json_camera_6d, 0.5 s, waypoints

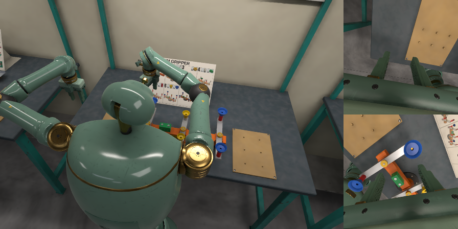R -111 -122 1149, -4 68 73, 51 -62 60, 70. L -490 -84 1137, -2 69 72, 98 16 -12, 45. Base. Camera 1019, 3 -69 -72
{"right": {"position": [-0.111, -0.122, 1.149], "rotation": [-0.860, -0.395, 0.324, 0.509, -0.619, 0.598], "gripper": 0.070}, "left": {"position": [-0.490, -0.084, 1.137], "rotation": [0.198, -0.706, 0.680, 0.980, 0.160, -0.119], "gripper": 0.045}, "base": [0.000, 0.000, 0.000]}

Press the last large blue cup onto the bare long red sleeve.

{"right": {"position": [-0.112, -0.114, 1.138], "rotation": [-0.860, -0.392, 0.328, 0.510, -0.614, 0.603], "gripper": 0.070}, "left": {"position": [-0.490, -0.084, 1.137], "rotation": [0.198, -0.706, 0.680, 0.980, 0.161, -0.119], "gripper": 0.045}, "base": [0.000, 0.000, 0.000]}
